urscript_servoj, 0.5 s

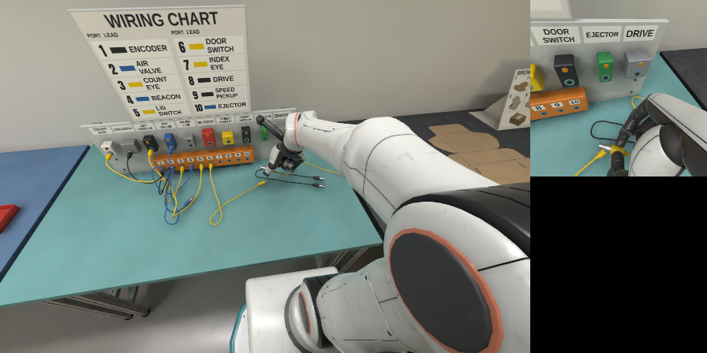R joints 0 -11 130 -4 40 29, 520 62 947, -3 47 -88, 79 -53 -31, 0, tips 25 51 154, 26 79 157, 9 64 89, -14 61 80, -31 60 72. Torso joints 431. Base. Head -8 49. Camera 18 146 1495, 65 -9 -75, -14 -99 0
servoj([0.0066, -0.1923, 2.2666, -0.0784, 0.6986, 0.5086])
rq_move(255)
set_thumb([0.025, 0.051, 0.154])
set_index([0.026, 0.079, 0.157])
set_middle([0.009, 0.064, 0.089])
set_ring([-0.014, 0.061, 0.080])
set_little([-0.031, 0.060, 0.072])
set_torso([0.431])
set_base([0.000, 0.000, 0.0000])
set_head([-0.1355, 0.8489])

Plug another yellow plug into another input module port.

servoj([-0.2526, -0.1933, 2.2947, -0.5205, 0.7406, 1.3678])
rq_move(254)
set_thumb([0.026, 0.060, 0.150])
set_index([0.028, 0.070, 0.152])
set_ring([-0.014, 0.060, 0.080])
set_little([-0.030, 0.059, 0.072])
set_head([-0.1330, 0.8487])
